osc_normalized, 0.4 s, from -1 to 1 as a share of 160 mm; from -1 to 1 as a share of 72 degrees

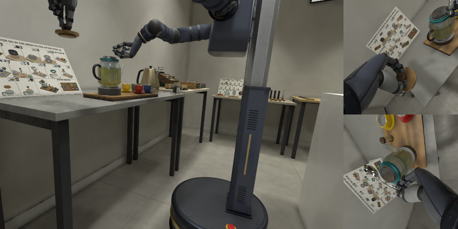R 562 194 1055, 92 40 -4, 6 -23 -97, 0, tips 14 42 124, 24 53 125, 6 54 125, -10 43 56, -22 42 51. L 551 484 1087, 0 0 -100, -90 43 0, 20, tips 14 -29 124, 23 -63 125, 6 -65 125, -10 -43 56, -22 -41 51. Base. Camera -29 1023 931, 31 -93 -19, -94 -33 7

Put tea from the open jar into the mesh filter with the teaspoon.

[0.038, 0.261, -0.026, 0.005, 0.006, 0.043, 1.00, 0.007, 0.000, 0.000, 0.000, 0.000, 0.000, 0.000, 0.000, 0.000, 0.000, 0.000, 0.000, 0.000, 0.000, 0.000, 0.000, 0.000, 0.000, 0.000, 0.000, 0.000, 0.90, 0.000, 0.000, 0.000, 0.000, 0.000, 0.000, 0.000, 0.000, 0.000, 0.000, 0.000, 0.000, 0.000, 0.000, 0.000, 0.000, 0.000, 0.000]
